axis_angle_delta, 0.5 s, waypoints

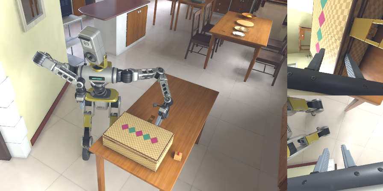R 255 -87 200, 0 0 -100, 100 0 0, 32. L 337 475 130, 74 -41 -53, -47 26 -85, 52. Base. Camera 1526 287 1287, -80 4 -60, 0 100 8

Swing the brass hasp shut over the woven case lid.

right position: 0.0 0.0 0.0
left position: -2.9 1.8 1.1; rotation: 0.56 0.48 -0.68 0.1
base: 0.0 0.0 0.0
